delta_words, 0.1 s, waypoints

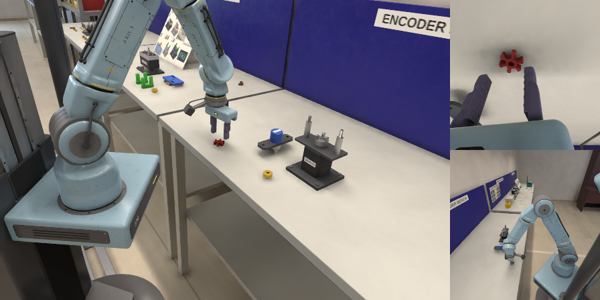R -17 451 905, 0 100 0, -70 0 72, 47. Base. Camera 497, 2 50 86, 100 -3 0

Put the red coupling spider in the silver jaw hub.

R left 1 down 25 tipaway 0 B500500500
